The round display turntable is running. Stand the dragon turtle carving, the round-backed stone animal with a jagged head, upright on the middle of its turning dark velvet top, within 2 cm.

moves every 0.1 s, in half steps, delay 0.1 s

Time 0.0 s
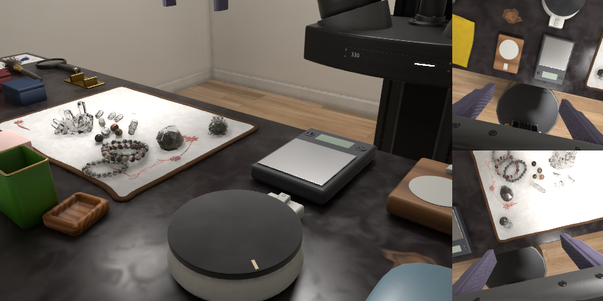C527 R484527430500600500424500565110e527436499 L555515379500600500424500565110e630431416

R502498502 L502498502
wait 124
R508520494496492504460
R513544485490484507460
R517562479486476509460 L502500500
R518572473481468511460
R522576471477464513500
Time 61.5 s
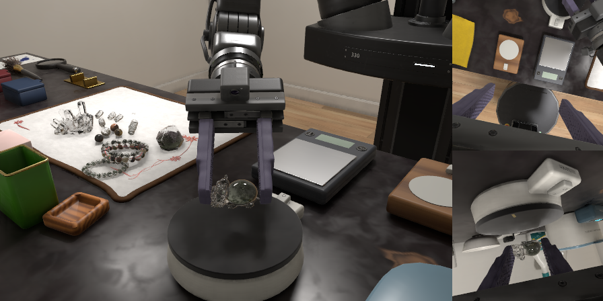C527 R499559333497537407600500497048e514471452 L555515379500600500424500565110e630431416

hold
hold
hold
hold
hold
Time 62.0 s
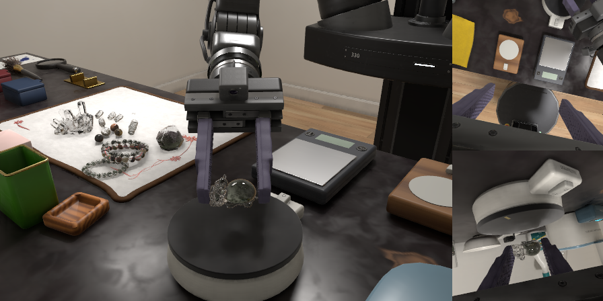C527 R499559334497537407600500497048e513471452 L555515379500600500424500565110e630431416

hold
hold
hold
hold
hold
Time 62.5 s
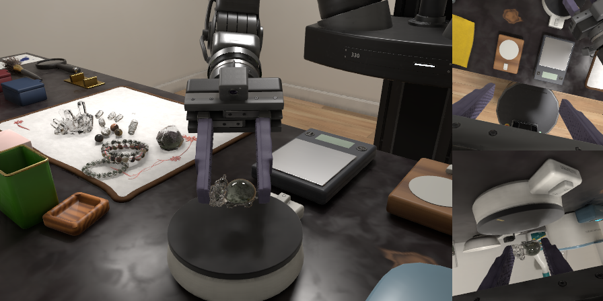C527 R499559334497537407600500497048e513471452 L555515379500600500424500565110e630431416

hold
hold
hold
hold
hold
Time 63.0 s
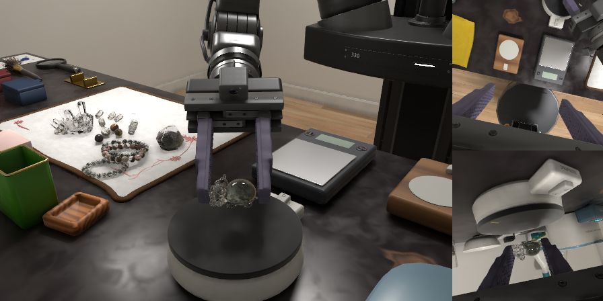C527 R499559334497537407600500497048e513471452 L555515379500600500424500565110e630431416

hold
hold
hold
hold
hold
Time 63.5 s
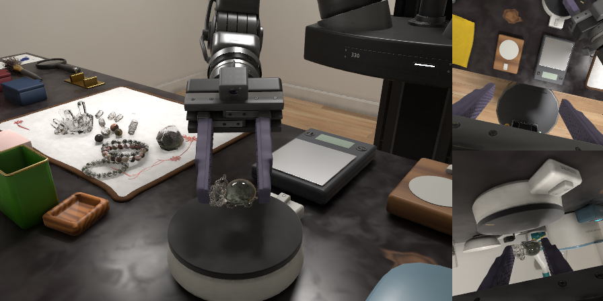C527 R499559334497537407600500497048e513471452 L555515379500600500424500565110e630431416

hold
hold
hold
hold
R502510500498506500500e525502477
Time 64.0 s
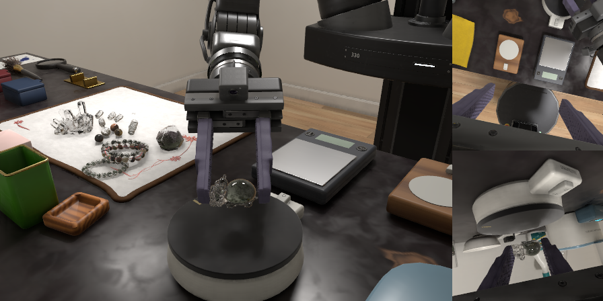C527 R499559334497537407600500497048e513471452 L555515379500600500424500565110e630431416

R502522500498512500500e548502459
R502524500500512502500e544506463
R500520500500510502500e529510474
R500516502e521510481
R498510502500502500525e515508485
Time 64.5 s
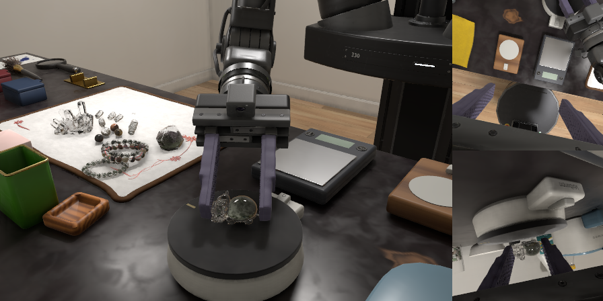C527 R499565333490537408599500489048e522472445 L555515379500600500424500565110e630431416

Re511506489
R500500502
hold
hold
hold
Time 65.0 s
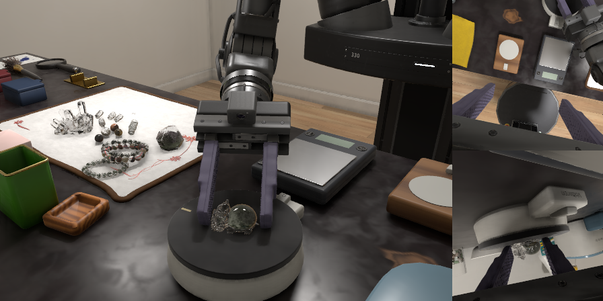C527 R499566333489537408599500489055e524472443 L555515379500600500424500565110e630431416

hold
hold
hold
hold
R501486510500500500511e518486497
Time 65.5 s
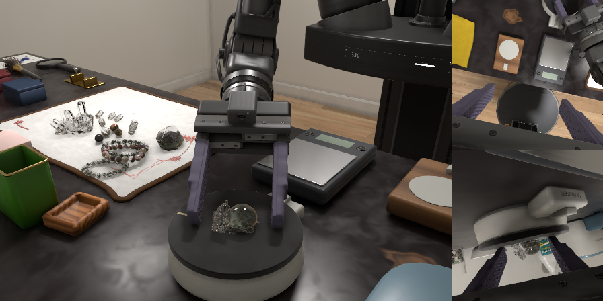C527 R499566333489537408599500489073e524472443 L555515379500600500424500565110e630431416

R503470518502502500500e534466500
R506454526504504500500e541452508
R504448534506504500500e547444515
R504444542506504500500e549444519
R505446546506504500500e550444525
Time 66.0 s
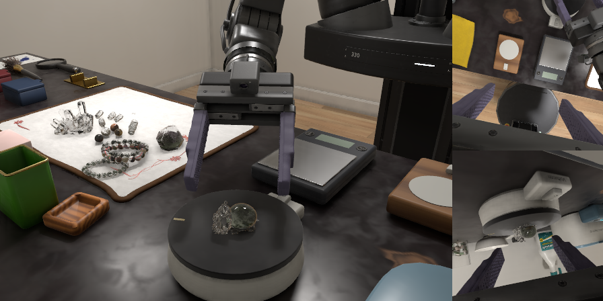C527 R499558339488539409599500487084e533462444 L555515379500600500424500565110e630431416

R504450542504504500500e542452526
R502460534504504500500e533464524
R501476520e519480515
R500492508
hold
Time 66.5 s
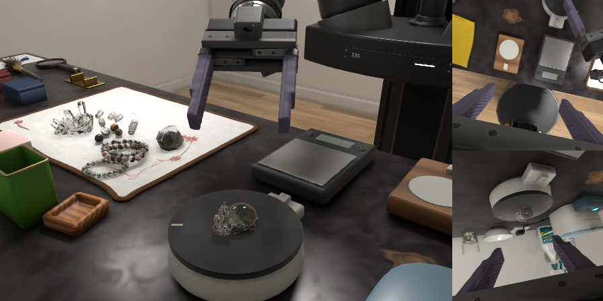C527 R500546349485543411599500484084e543451451 L555515379500600500424500565110e630432416

hold
hold
R502498502
hold
hold
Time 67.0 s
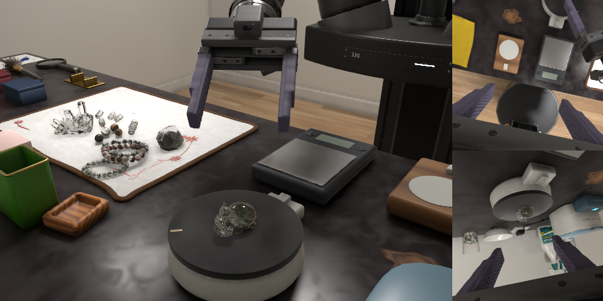C527 R500546349485543411599500483084e543451451 L555515379500600500424500565110e630431416

hold
hold
hold
hold
hold
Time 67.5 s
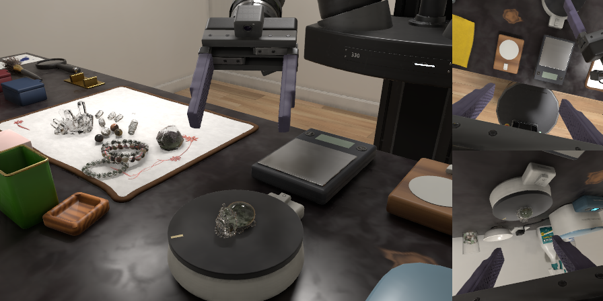C527 R500546349485543411599500483084e543451451 L555515379500600500424500565110e630431416

hold
hold
hold
hold
hold
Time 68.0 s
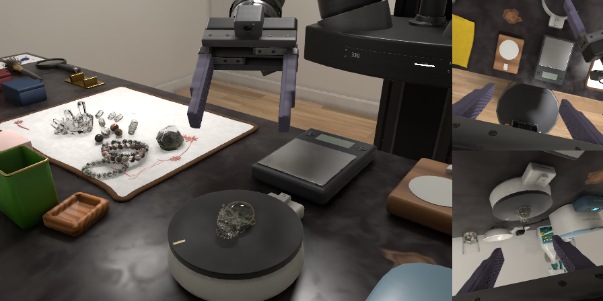C527 R500546349485543411599500483084e543451451 L555515379500600500424500565110e630431416

hold
hold
hold
hold
hold
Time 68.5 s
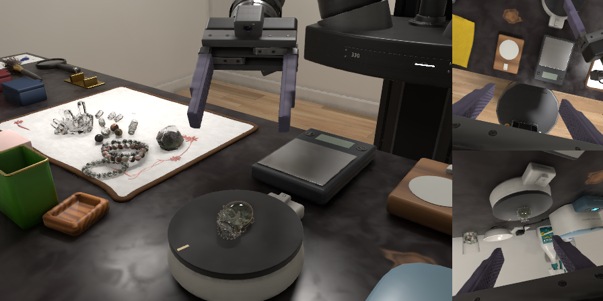C527 R500546349485543411599500483084e543451451 L555515379500600500424500565110e630431416

hold
hold
hold
hold
hold
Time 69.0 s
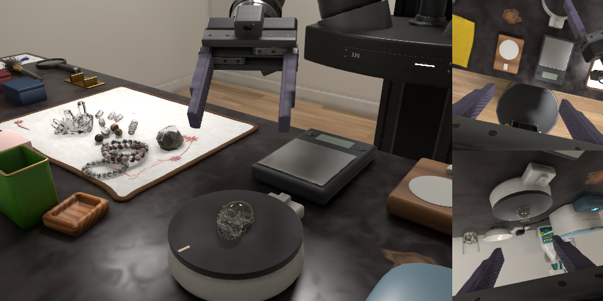C527 R500546349485543411599500483084e543451451 L555515379500600500424500565110e630431416

done
